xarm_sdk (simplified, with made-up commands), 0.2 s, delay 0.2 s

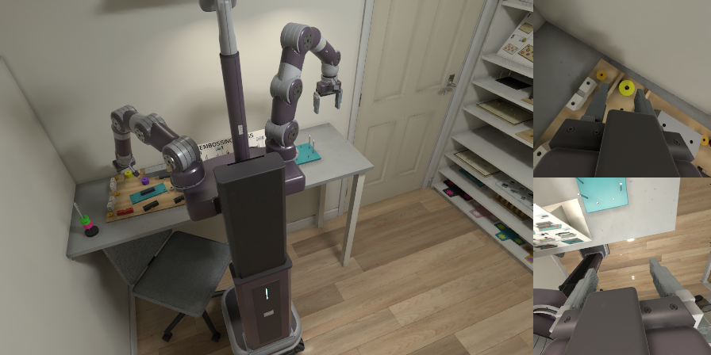R 231 -470 387, 0 0 -100, 0 -100 0, 94. L 583 491 83, 60 23 -77, 36 -93 0, 48. Base. Camera -912 182 1094, 73 -22 -65, -33 -94 -5
right.set_servo_cartesian([230.8, -470.5, 386.6, 180.0, 0.1, 0.0])
right.set_gripper_position(850)
left.set_servo_cartesian([583.5, 491.1, 83.3, -180.0, -39.8, 21.2])
left.set_gripper_position(438)
base.move(0.0, 0.0, 0.0)

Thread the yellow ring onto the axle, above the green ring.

right.set_servo_cartesian([231.0, -470.5, 386.6, 180.0, 0.0, 0.0])
left.set_servo_cartesian([607.2, 487.6, 78.6, -180.0, -39.8, 18.4])
base.move(-0.1, -0.1, 0.0)
